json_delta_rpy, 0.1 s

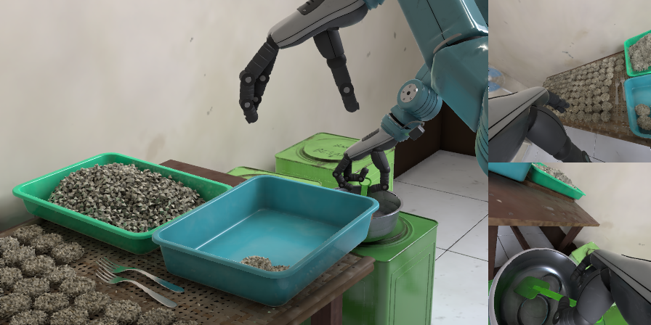R 327 -532 411, 5 13 -99, 93 -36 0, 20, tips 17 22 108, 17 71 108, 6 43 74. L 577 84 791, 0 0 -100, -100 0 0, 96, tips 15 12 123, 21 -106 124, 4 -106 125. Camera 756 968 1055, -12 -93 -35, -99 13 -2

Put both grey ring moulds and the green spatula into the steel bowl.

{"right": {"position": {"x": -0.2, "y": -0.4, "z": 20.5}, "grip": 0.30, "thumb": {"thumb_x": -0.7, "thumb_y": 0.1, "thumb_z": -1.4}}}
